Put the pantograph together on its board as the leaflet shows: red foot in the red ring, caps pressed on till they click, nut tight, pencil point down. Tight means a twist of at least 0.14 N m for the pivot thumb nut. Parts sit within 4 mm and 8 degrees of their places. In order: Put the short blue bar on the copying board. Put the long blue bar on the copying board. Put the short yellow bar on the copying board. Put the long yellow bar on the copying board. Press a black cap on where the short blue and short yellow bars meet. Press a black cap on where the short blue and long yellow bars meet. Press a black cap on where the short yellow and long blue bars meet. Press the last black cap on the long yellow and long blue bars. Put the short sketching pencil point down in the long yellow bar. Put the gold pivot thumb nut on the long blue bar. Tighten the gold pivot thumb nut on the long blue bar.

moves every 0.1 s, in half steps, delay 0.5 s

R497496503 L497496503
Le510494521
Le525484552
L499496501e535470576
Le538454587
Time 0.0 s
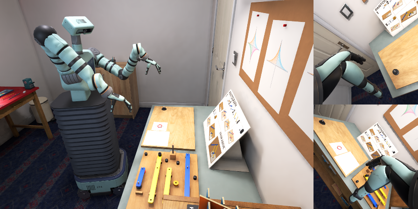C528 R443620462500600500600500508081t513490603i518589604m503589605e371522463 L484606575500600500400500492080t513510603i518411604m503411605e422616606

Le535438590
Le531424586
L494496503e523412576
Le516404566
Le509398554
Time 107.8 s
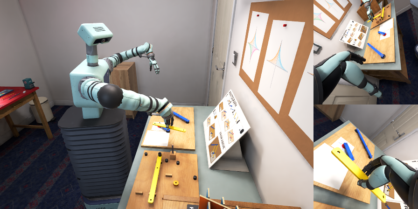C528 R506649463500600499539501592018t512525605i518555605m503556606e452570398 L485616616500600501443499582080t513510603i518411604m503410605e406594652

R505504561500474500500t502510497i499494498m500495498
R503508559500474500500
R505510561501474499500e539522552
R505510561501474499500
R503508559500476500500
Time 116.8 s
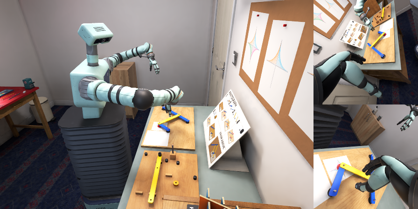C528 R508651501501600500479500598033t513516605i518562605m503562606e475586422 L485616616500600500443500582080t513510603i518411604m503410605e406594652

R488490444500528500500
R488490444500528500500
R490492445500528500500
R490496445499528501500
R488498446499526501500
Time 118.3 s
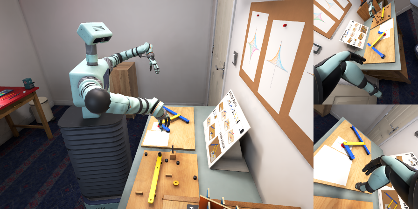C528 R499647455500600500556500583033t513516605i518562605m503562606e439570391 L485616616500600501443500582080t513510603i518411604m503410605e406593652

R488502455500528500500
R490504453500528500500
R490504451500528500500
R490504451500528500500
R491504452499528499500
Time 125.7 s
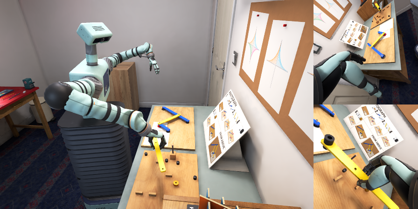C528 R490646417500600500598500520017t513524605i518554605m504554605e411562387 L485616616500600501443500582080t513510603i518411604m503410605e406593652

R503494528501478501500i500497500
R502494530501478501500
R505494530500476500500t499501500m500499500
R507496530501476499500t500502500
R507496530501478499500t500503500i500499500m500498500
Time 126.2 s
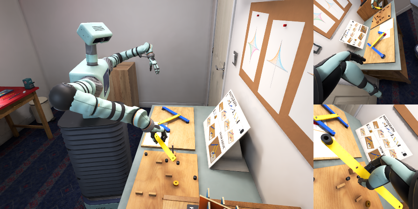C528 R492645426500600499590500543006t514531603i518550604m504550604e416564387 L485616616500600501443500582080t513510603i518411604m503410605e406593652

R506494528500478500500i500498500
R507494530500478500500t500503499
R507494530500478500500t500503499i499497499m500498500
R507496530500478500500t500503499
R506496531500476500500
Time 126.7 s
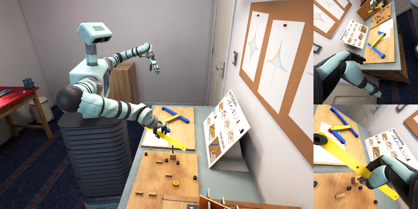C528 R494644434500600500579500561003t513533602i518548604m504549604e420565387 L485616616500600501443500582080t513510603i518411604m503410605e406593652

R507496532501476499500e534506508
R506496534501478499500
R507496532500478500500m500499500
R509498531500478500500
R509498531500478500500t501503499
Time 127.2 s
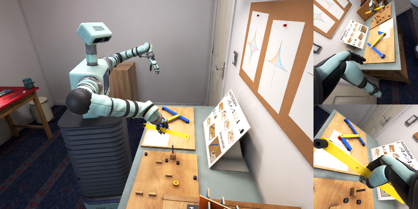C528 R496644442500600500565500576000t513535602i517547604m504547604e427568387 L485616616500600501443499582080t513510603i518411604m503410605e406593652

R509500531500478500500
R509500534500478500500
R510502535501478499500
R512504537501478499500t500503499
R513504538500478500500
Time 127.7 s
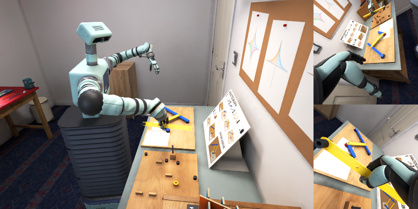C528 R499643451500600500546500589000t513535602i517547604m504546604e436571390 L485616616500600501443499582080t513510603i518411604m503410605e406593652

R514504537499478499500
R514504537499478499500
R514506537501476499500
R513508538501478499500
R513510538500478500500e543516534
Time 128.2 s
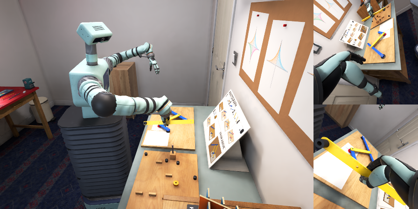C528 R502645461500600500526500597000t513535602i517547604m504546604e446575394 L485616616500600501443499582080t513510603i518411604m503410605e406593652

R513508538500478500500
R513508538500478500500
R509508537499478499500
R507510535500478497500
R507508532501478499500
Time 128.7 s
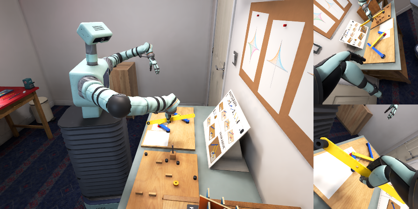C528 R507647471500600500504500600000t513535602i517547604m504546604e457581401 L485616616500600501443499582080t513510603i518411604m503410605e406593652

R507510530500476500500
R506512528500476500500
R505514527500478500500
R502514524500478500500
R500514523501480499500
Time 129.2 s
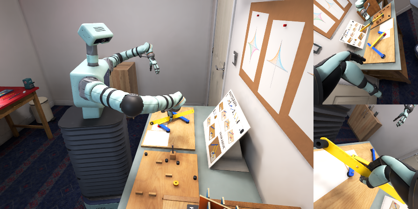C528 R510651482500600500482500598000t513535602i517547604m504546604e467586410 L485616616500600501443500582080t513510603i518411604m503410605e406594652

R499516521500482497500
R497524520499484499500e516516538
R497534520500484500500
R499540518501484499500
R497540514501488499500
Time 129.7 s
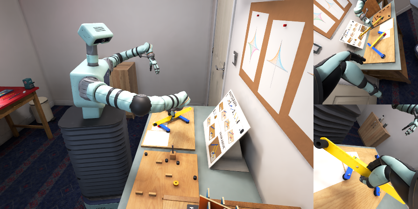C528 R512655490499600500461500592000t513535602i517547604m504546604e474592420 L485616616500600501443500582080t513510603i518411604m503410605e406594652

R499522507499492499500
R499504501
hold
R497496497
hold
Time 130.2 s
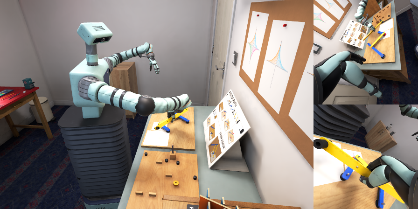C528 R513664496500600500446500584000t513535602i517547604m504546604e478598430 L485616616500600501443500582080t513510603i518411604m503410605e406593652

hold
R499498499493502496500
R497498497486504492500
R494496497484504490500
R496496499484504490500
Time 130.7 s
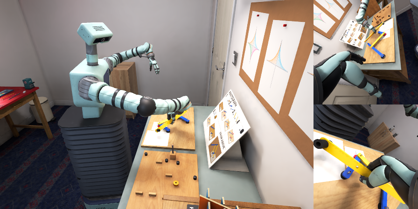C528 R512667497500600500443501582000t513536602i517547604m504546604e478600432 L485616616500600501443500582080t513510603i518411604m503410605e406593652

R499496499483502489500
R497496497483502489500
R496498499484504490500e509476514
R497498497484504490500
R497496497483502489500
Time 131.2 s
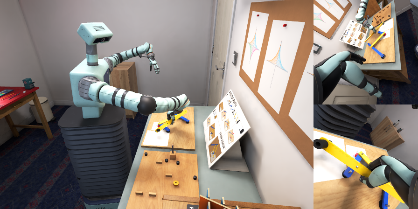C528 R512667496506599489446512583000t513536602i517547604m504546604e479596432 L485616616500600501443500582080t513510603i518411604m503410605e406593652

R499496499483502489500
R499496499483504489500
R499496499483504489500
R499498499484504490500
R499498499484504490500
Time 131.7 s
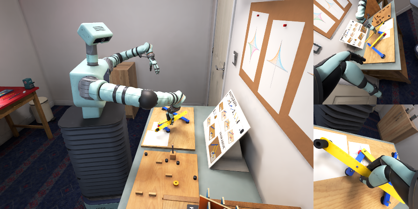C528 R513667496515596475450529582000t513536602i517547604m504546604e481591435 L485616616500600501443500582080t513510603i518411604m503410605e406593652

R499498499483502489500
R500498497482502490500
R497500497483504492500
R497498497483504489500
R499498496483502489500
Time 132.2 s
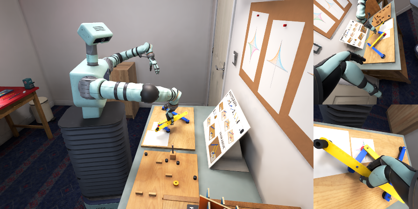C528 R513667495523588459456547577000t513536602i517547604m504546604e482586440 L485616616500600501443500582080t513510603i518411604m503410605e406593652

R500498497484504490500
R499498499484504490500
R500496497483502489500
R500498497483502489500
R499498499483504489500
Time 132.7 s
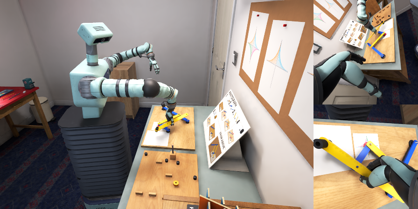C528 R513667495529578444464563569000t513536602i517547604m504546604e484583447 L485616616500600501443500582080t513510603i518411604m503410605e406593652

R499498499483504489500
R499500499484504490500
R499500499491502494500
hold
hold
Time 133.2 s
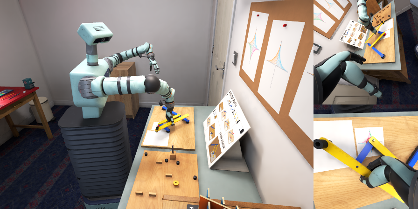C528 R514667494535565432473576559000t513536602i517547604m504546604e485581455 L485616616500600501443500582080t513510603i518411604m503410605e406593652

hold
R497496497
R496496496
hold
hold
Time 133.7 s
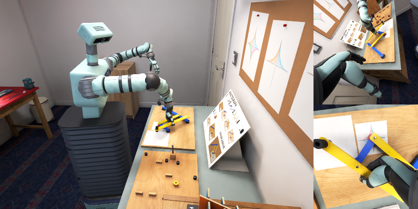C528 R514667494537554425480584551000t513536602i517547604m504546604e485580461 L485616617500600501443500582080t513510603i518411604m503410605e406593652

hold
R500502497499500499500
R500506497497500497500t500502500
R499508499496500496500
R497508500t500503499m500499499
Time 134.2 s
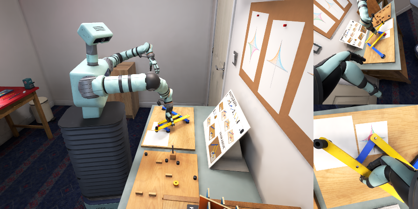C528 R514667493537555425479584551000t513536602i517547604m504546604e485580460 L485616616500600501443500582080t513510603i518411604m503410605e406593652

R497508500499500496500
R497508497499500496500i501497500
Rm500499500
R497498497499498499500
hold
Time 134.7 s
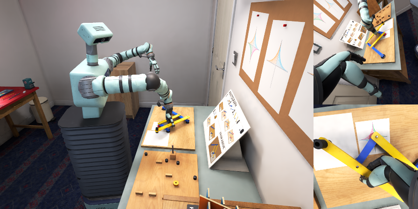C528 R514669493538552423481585549000t513536602i517547604m504546604e485581462 L485616616500600501443500582080t513510603i518411604m503410605e406593652

R499498499500500500500
Rm500499500
hold
Ri499497499
R497496497500502500500
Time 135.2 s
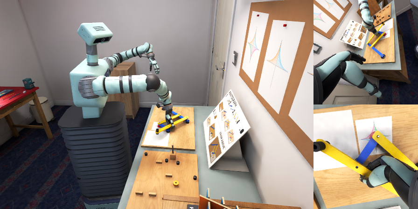C528 R514671493540550423483587547000t513537602i518546605m504545604e485583463 L485616616500600501443500582080t513510603i518411604m503410605e406593652

R497496497499504499500
R499496499500504497500t500503499
R499496499500504497500
R499496499500504497500t501503499
R499496499500504497500
R499498499499504499500
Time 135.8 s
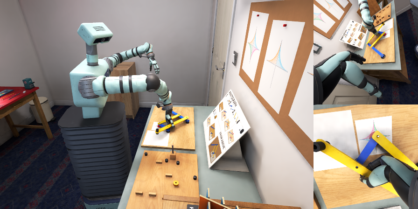C528 R514671493539550422483587547000t513537602i517546604m504544604e485583463 L485616616500600501443500582080t513510603i518411604m503410605e406593652

R499498499499504499500
hold
hold
R497498497
R499502499
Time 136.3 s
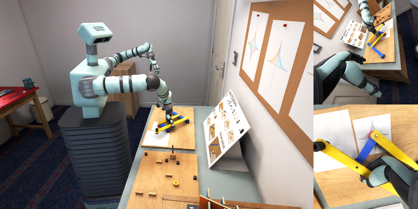C528 R514671493536548420487587547000t513537602i517546604m504544604e485583465 L485616616500600501443500582080t513510603i518411604m503410605e406593652

R499504499
R497504497
R497504497
R497504497
Rt500500501i500499499
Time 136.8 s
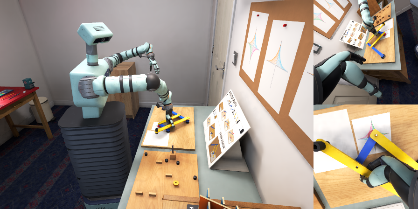C528 R514671493536548420488588547000t513537602i517546604m504544604e485583465 L485616616500600501443500582080t513510603i518411604m503410605e406593652

Rt500493502i500498501m500497501
R497498500t500493502i500499501
Ri500497501
Rt500502500i500500499m500501500
Rt500507498i500497498m500500499
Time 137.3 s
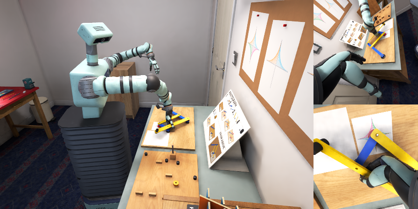C528 R514673493536548420488588547000t513536602i517545604m504544604e485584465 L485616616500600501443500582080t513510603i518411604m503410605e406593652

Rt501510497i500496497m500499498
hold
hold
R500496500m500499500
hold
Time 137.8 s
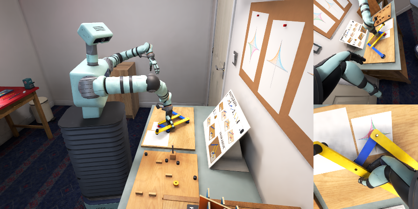C528 R514673493536548420488588547000t513532604i517543605m504542605e485584465 L485616616500600501443500582080t513510603i518411604m503410605e406593652

R499500499
hold
R499500499
R499498499
Rt500504499i500497500
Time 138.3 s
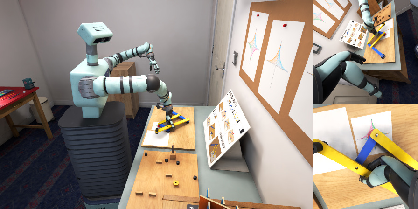C528 R514673493536548420488588547000t513535603i518543604m504542604e485584465 L485616616500600501443500582080t513510603i518411604m503410605e406593652

hold
Ri499497499
Rt499495501i500502500m500503500
Rt500494501
Rt499492501i500502500
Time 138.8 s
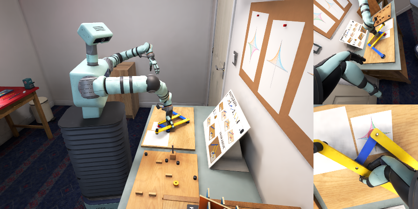C528 R514673493536548420488588547000t513535603i518543604m504542604e485585465 L485616616500600501443500582080t513510603i518411604m503410605e406593652

Rt498489502i500502500m500503500
Rt498489502i501502500m500504501
Rt498489501i501503500
Rt498489501m500503501
Rt498489500i500500501
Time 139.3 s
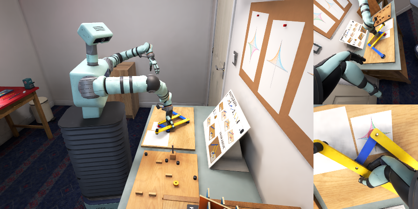C528 R514673493536548420488588547001t512531604i518545605m504544604e485585465 L485616616500600501443500582080t513510603i518411604m503410605e406593652

Rt498489500i500498500
Rt498489499
Rt498489499i499496499
Rt498489498
Rt498490498
